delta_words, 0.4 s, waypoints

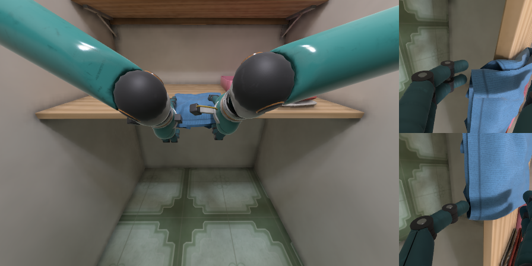R 45 169 369, -15 61 78, 0 -79 61, 71, tips 0 -4 142, 12 84 141, -12 85 142. L -82 193 387, 1 62 79, 0 -79 62, 85, tips 0 98 132, 12 -4 145, -12 -5 145. Base. Head 2 28. Camera 951, 0 47 88, 100 0 0

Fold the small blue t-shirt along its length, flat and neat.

R down 1 away 9 tipaway 0 open 1t500499501i500500500m500499500 L away 12 tipaway 0 open 1t500500500i500499500m500499500 B501500500 E500500
